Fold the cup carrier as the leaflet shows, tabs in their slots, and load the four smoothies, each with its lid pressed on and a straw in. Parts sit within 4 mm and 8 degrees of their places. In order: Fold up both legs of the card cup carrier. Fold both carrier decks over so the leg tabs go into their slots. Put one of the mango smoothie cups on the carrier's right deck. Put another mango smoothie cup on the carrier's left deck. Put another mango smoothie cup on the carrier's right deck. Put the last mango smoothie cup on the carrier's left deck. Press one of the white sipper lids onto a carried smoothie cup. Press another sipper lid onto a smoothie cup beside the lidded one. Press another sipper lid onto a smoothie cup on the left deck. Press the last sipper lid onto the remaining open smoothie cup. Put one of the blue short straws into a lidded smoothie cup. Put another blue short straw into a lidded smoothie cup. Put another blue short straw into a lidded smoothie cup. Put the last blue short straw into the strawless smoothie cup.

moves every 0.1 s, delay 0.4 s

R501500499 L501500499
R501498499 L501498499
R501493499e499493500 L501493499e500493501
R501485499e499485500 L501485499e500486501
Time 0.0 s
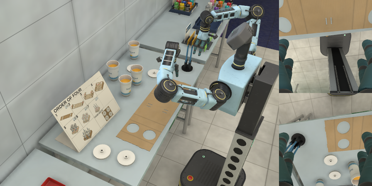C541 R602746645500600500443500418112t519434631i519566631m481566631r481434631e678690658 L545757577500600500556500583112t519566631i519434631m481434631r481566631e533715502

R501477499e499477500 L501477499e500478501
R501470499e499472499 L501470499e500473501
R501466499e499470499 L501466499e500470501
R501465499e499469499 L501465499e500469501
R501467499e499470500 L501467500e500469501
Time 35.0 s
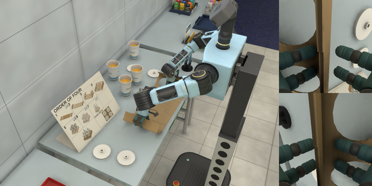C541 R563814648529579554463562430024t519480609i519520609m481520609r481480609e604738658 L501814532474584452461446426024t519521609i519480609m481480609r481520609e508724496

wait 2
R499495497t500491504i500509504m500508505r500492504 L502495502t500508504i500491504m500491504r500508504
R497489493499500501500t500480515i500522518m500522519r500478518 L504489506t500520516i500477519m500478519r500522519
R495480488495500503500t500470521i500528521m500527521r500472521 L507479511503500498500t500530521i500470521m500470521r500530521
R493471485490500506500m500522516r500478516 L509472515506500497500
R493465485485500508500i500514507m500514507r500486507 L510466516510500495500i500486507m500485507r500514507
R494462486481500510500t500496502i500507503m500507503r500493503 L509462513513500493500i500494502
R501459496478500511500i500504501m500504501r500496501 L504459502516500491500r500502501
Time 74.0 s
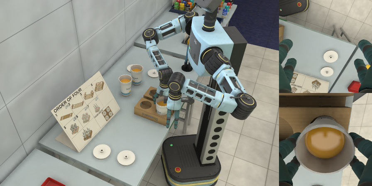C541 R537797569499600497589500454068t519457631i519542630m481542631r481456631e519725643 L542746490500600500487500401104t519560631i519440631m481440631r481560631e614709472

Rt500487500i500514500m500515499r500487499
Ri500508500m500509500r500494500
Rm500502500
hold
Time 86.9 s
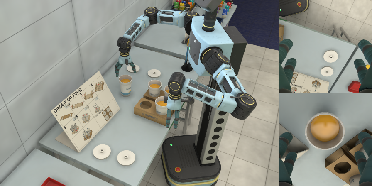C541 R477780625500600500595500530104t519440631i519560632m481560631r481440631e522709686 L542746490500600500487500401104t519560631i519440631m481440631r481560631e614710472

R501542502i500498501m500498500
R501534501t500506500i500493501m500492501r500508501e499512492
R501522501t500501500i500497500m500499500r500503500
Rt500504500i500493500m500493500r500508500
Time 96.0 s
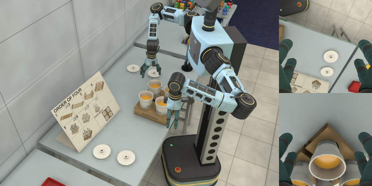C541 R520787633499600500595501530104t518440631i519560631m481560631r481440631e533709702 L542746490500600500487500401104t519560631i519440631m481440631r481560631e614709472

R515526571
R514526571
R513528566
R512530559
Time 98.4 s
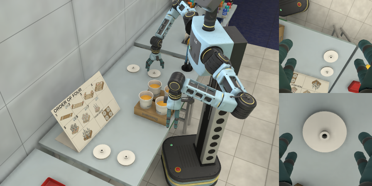C541 R530813685500600500595500530104t518440631i519560631m481560631r481440631e572706723 L542746490500600500487500401104t519560631i519440631m481440631r481560631e614709472

R501516500
hold
hold
R501501500
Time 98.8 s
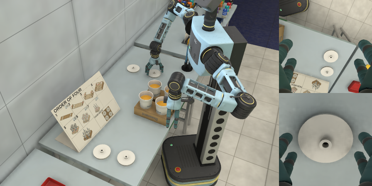C541 R530823685500600500595500530104t518440631i519560631m481560631r481440631e565710721 L541746490500600500487500401104t519560631i519440631m481440631r481560631e614709472

hold
hold
Rt500506500i500494500m500494500r500506500
hold
Rt500506500m500494500r500506500
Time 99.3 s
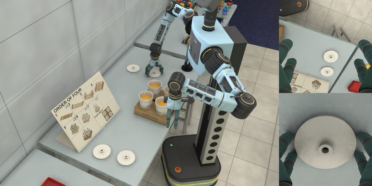C541 R530826685500600500595500530104t518440631i519560631m481560631r481440631e562712720 L542746490500600500487500401104t519560631i519440631m481440631r481560631e614709472

Rt500506500i500495500m500494500r500505500
Rt500501500i500495500m500499500r500506500
Rt500504501i500493501m500493501r500507501
Rt500514501i500479501m500478501r500520501
Rt500523500i500466499m500464499r500534499
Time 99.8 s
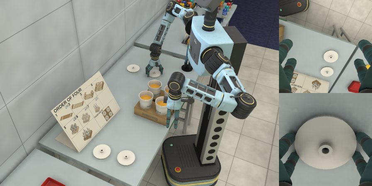C541 R530826685500600500595500530092t518446631i519555631m481554631r481446631e562712720 L542746490500600500487500401104t519560631i519440631m481440631r481560631e614709472

R501498500t500526499i500461497m500461497r500538497
R501488500m500461497
R501476499t500524500
R501462492
R502452482
R503451467
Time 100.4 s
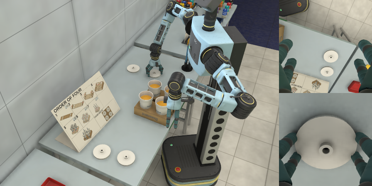C541 R530826685500600500595500530087t519449631i519553631m481553631r481449631e562712720 L542746490500600500487500401104t519560631i519440631m481440631r481560631e614709472

R503453455
R503457446
R503459441
R504461440
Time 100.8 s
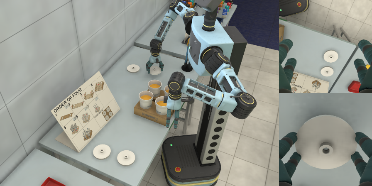C541 R530815682500600500595500530087t519449631i519553631m481552631r481449631e568708722 L542746490500600500487500401104t519560631i519440631m481440631r481560631e614709472

R505461439e458503486
R505461439e452504480
R505461440e447501475
R507463439e444501470
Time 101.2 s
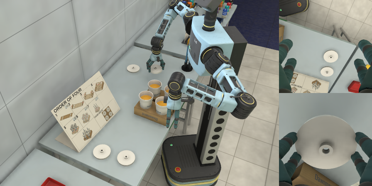C541 R530801665500600500595500530087t520449631i519553631m481552631r481449631e566708722 L542746490500600500487500401104t519560631i519440631m481440631r481560631e614709472

R510464439e442499462
R516468438
R521472438
R528479438
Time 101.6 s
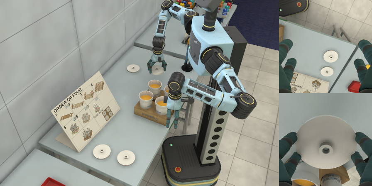C541 R531789646500600500595500530087t520449631i519553631m481552631r481449631e553709717 L541746490500600500487500401104t519560631i519440631m481440631r481560631e614709472

R535485440499500499500
R542494444
R547501449e468516428
R550509456
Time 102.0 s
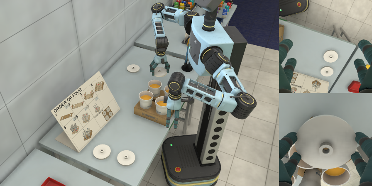C541 R535780627499600501595500530087t520449631i519553631m481552631r481449631e534709704 L541746490500600500487500401104t519560631i519440631m481440631r481560631e614709472

R549513464t499524500i501461498m501461497r501536497
R542514474i501461498m501461497r501536497
R533512483i501461497m501461497r501536497
R521508491i501461497m501462497r501536497
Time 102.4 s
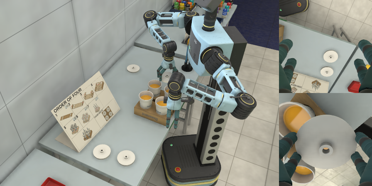C541 R547778609500600501595500530087t520449631i519553631m481552631r481449631e520713682 L542746490500600500487500401104t519560631i519440631m481440631r481560631e614709472

Ri501461497m501462497r501536497
R505502499i502462497m502461497r502536497
Ri502462497m502461497r502536497
Rt498524500i502461497m502462497r502536497
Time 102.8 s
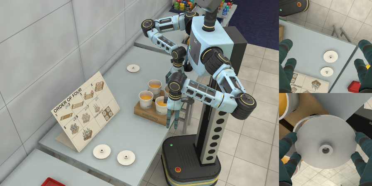C541 R560782600500600501595500530087t520449631i519552631m481552631r481449631e517720664 L542746490500600500487500401104t519560631i519440631m481440631r481560631e614709472

Ri502461497m502462497r502536497
Ri502461497m502462497r502536497
Ri502462497m502462497r502536497
R501500502i502462497m502462497r502536497
R501500503i502462497m502462497r502536497
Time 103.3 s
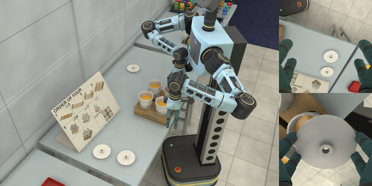C541 R562783599500600500595500530087t519449631i519552631m481552631r481449631e517721661 L542746490500600500487500401104t519560631i519440631m481440631r481560631e614709472

Ri502462497m502462497r502536497
Ri502462497m502462497r502536497
Ri502462497m502462497r502536497
Ri502462497m502462497r502536497
Ri502462497m502462497r502536497
Ri502462497m502462497r502536497
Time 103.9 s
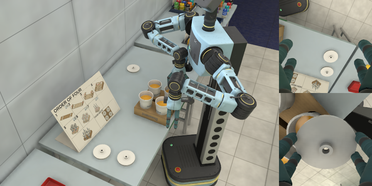C541 R562783600500600500595500530087t519449631i519552631m481552631r481449631e517721661 L542746490500600500487500401104t519560631i519440631m481440631r481560631e614709472

R497500500i502462497m502462497r502536497
R490502498i502462497m502462497r502536497
R482505496i502462497m502462497r502536497
R476509495i502462497m502462497r502536497
R477512495i502462497m502462497r502536497
R483515497i502462497m502462497r502536497
R491515499i502462497m502462497r502536497
R496514500i502462497m502462497r502536497
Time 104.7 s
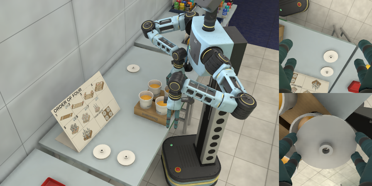C541 R559783599500600500595500530087t519449631i519552631m481552631r481449631e517721662 L542746490500600500487500401104t519560631i519440631m481440631r481560631e614709472

R500512501i502462497m502462497r502536497
R501511501i502462497m502462497r502536497
R501511501i502462497m502462497r502536497
R501510501i502462497m502462497r502536497
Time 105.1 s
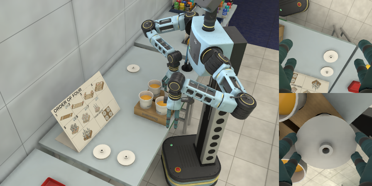C541 R553788598501600500595499530087t519449631i519552631m481552631r481449631e517722664 L541746490500600500487500401104t519560631i519440631m481440631r481560631e614709472

R501509501i502462497m502462497r502536497
R501508501i502462497m502461497r502536497
R501508501i502462497m502462497r502536497
Ri502462497m502461497r502536497
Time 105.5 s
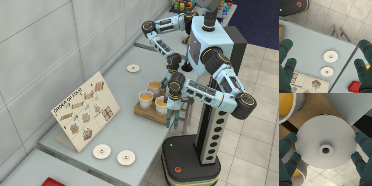C541 R553791598500600500595500530087t519449631i519552631m481552631r481449631e518723664 L542746490500600500487500401104t519560631i519440631m481440631r481560631e614709472

R500505501
R500501502
R500499502
hold
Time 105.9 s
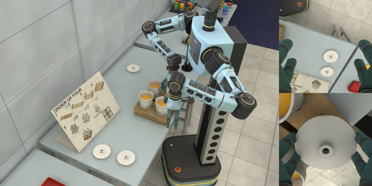C541 R553793597500600500595500530087t519449631i519552631m481552631r481449631e518724664 L542746490500600500487500401104t519560631i519440631m481440631r481560631e614709472

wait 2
R501500501t500518501i500471500m500471500r500528500
Rt500506501i500490501m500490501r500510501
R501500501t500499500i500501500m500501500r500499500
Rt500497500i500503500m500503500r500497500
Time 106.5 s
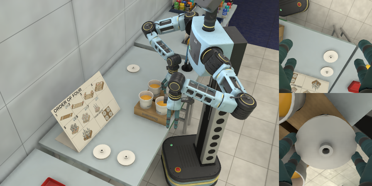C541 R553792597500600500595500530087t519449631i519552631m481552631r481449631e518724664 L542746490500600500487500401104t519560631i519440631m481440631r481560631e614709472

Rt500495500i500505500m500505500r500495500
Rt500491500i500508500m500508500r500492500
Rt500493500i500506500m500506500
Rt500497500i500502500m500502500r500496500
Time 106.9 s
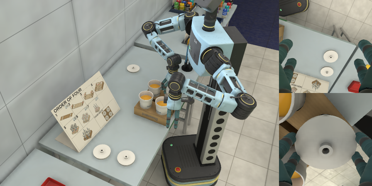C541 R553792597500600500595500530090t519448631i519554631m481553631r481448631e518724664 L542746490500600500487500401104t519560631i519440631m481440631r481560631e614709472

R501498501r500499500
R501487501
R499475503
R492463511500501500500
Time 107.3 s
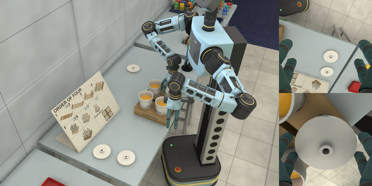C541 R553793598500600500595500530106t519439631i519561631m481561631r481441631e518724664 L542746490500600500487500401104t519560631i519440631m481440631r481560631e614709472

R484459521500502500500
R472469535e505471549
R462484547500502500500
R455496555500503500500
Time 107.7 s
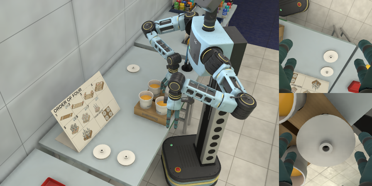C541 R552789598500600500595500530105t519439631i519560631m481560631r481439631e518723665 L542746490500600500487500401104t519560631i519440631m481440631r481560631e614709472

R452503559
R452506561501503501500
R453508562501503501500
R454510563501503501500
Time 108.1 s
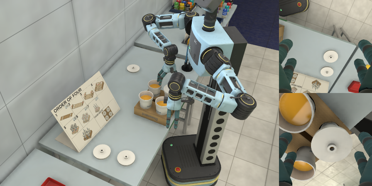C541 R545779606500600499596500528105t519439631i519560631m481560631r481439631e519715677 L542746490500600500487500401104t519560631i519440631m481440631r481560631e614710472

R456512563501503501500
R457514565501503501500
R459516566501503501500
R461518566501503501500e534493524
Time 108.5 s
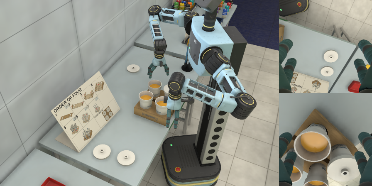C541 R530781624500600499597500525105t519439631i519560631m481560631r481439631e530710699 L542746490500600500487500401104t519560631i519440631m481440631r481560631e614710472

R463519567501503501500
R465521567500503501500
R467523567500503500500
R469525568501503501500
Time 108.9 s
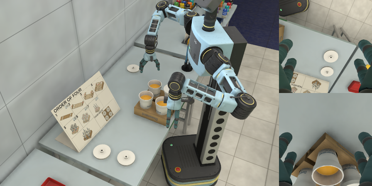C541 R516785643500600499597500522105t519439631i519560631m481560631r481439631e544709712 L542746490500600500487500401104t519560631i519440631m481440631r481560631e614710472

R471526568501503501500
R472527568501503501500
R474528567501503501500
R475530563501503501500
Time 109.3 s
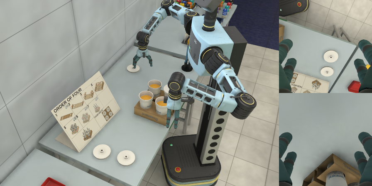C541 R505791664501600499598500520105t519439631i519560631m481560631r481439631e553707717 L542746490500600500487500401104t519560631i519440631m481440631r481560631e614709472

R478532556501503501500
R484532541 L501500500
R491529525501502501500
R496520511
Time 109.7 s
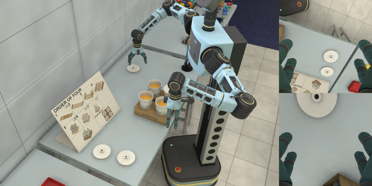C541 R496800685501600499599499516105t519439631i519560631m481560631r481439631e555708718 L542746490500600500487500401104t519560631i519440631m481440631r481560631e614709472

R499512504
hold
hold
hold
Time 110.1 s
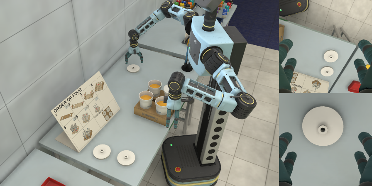C541 R490809700501600499599499514105t519439631i519560631m481560631r481439631e551711716 L541746490500600500487500401104t519560631i519440631m481440631r481560631e614709472

hold
hold
hold
R501499499
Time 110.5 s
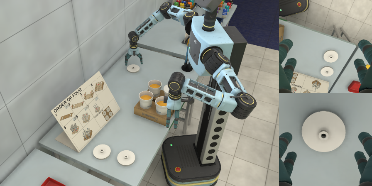C541 R490812701500600500599500513105t519439631i519560631m481560631r481439631e550713715 L542746490500600500487500401104t519560631i519440631m481440631r481560631e614710472

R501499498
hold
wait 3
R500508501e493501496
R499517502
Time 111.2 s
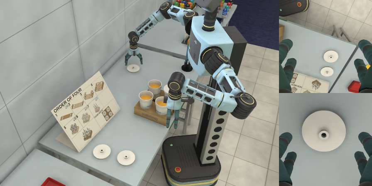C541 R490812700500600500599500513105t519439631i519560631m481560631r481439631e550713715 L542746490500600500487500401104t519560631i519440631m481440631r481560631e614709472

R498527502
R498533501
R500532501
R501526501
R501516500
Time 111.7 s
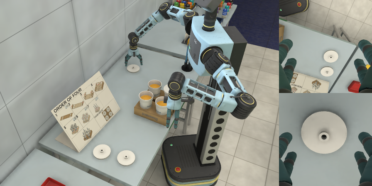C541 R489815701500600500599500513105t519439631i519560631m481560631r481439631e549713714 L542746490500600500487500401104t519560631i519440631m481440631r481560631e614709472

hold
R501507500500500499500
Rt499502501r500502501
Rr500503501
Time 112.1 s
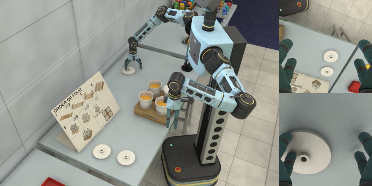C541 R489824701500600500599500513105t519439631i519560631m481560631r481439631e545717710 L541746490500600500487500401104t519560631i519440631m481440631r481560631e614710472

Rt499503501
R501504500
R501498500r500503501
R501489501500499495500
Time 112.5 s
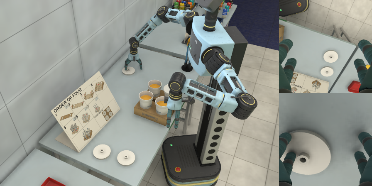C541 R489825701497600500599503513106t519439631i519560631m481560631r481439631e545718710 L542746490500600500487500401104t519560631i519440631m481440631r481560631e614709472

R501479501
R501471500500499496500t499502501
R502470499500500497500t500499500r500499500
R502475500
R502484500500500498500
